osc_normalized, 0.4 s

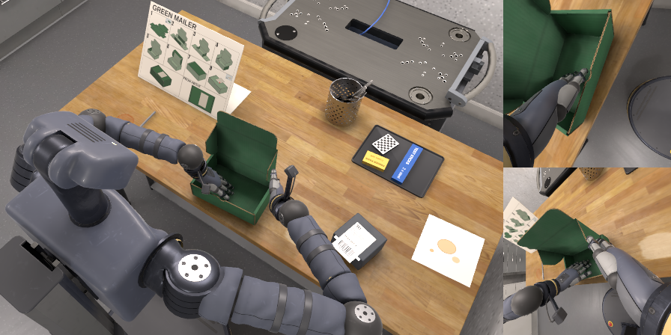R 430 -99 968, -16 93 -33, 78 -9 -62, 30, tips 56 104 75, 27 143 97, 4 153 102, -17 145 97, -40 123 85. L 393 63 786, -38 21 -90, -79 44 43, 32, tips 56 -104 74, 27 -144 97, 5 -157 98, -18 -146 97, -40 -123 85. Base. Camera -102 -491 2063, 45 32 -83, 59 -81 0

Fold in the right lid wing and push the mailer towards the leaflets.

[-0.007, -0.001, 0.000, 0.000, 0.000, 0.000, 0.39, 0.000, 0.000, 0.000, 0.000, 0.000, 0.000, 0.000, 0.000, 0.000, 0.000, 0.000, 0.000, 0.000, 0.000, 0.000, 0.000, 0.000, 0.000, 0.000, 0.000, 0.000, 0.68, -0.010, -0.003, -0.001, 0.000, 0.000, 0.000, -0.001, 0.036, 0.033, 0.001, 0.007, 0.006, 0.000, 0.000, 0.000, 0.000, 0.000, 0.000]
